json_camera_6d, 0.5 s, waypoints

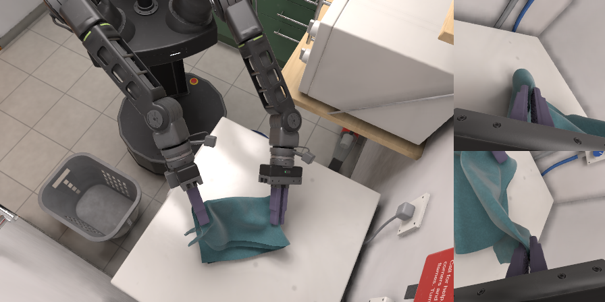R -58 160 808, 31 92 24, 29 15 -94, 6. L 133 181 897, -8 100 3, -85 -6 -53, 8. Camera 1810, 1 -44 -90
{"right": {"position": [-0.058, 0.160, 0.808], "rotation": [0.904, -0.363, 0.225, 0.294, 0.146, -0.945], "gripper": 0.006}, "left": {"position": [0.133, 0.181, 0.897], "rotation": [0.524, 0.064, -0.849, -0.848, -0.055, -0.527], "gripper": 0.008}}

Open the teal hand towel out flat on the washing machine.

{"right": {"position": [-0.038, 0.156, 0.809], "rotation": [0.893, -0.353, 0.280, 0.341, 0.122, -0.932], "gripper": 0.004}, "left": {"position": [0.144, 0.189, 0.919], "rotation": [0.459, 0.059, -0.886, -0.888, -0.010, -0.461], "gripper": 0.005}}
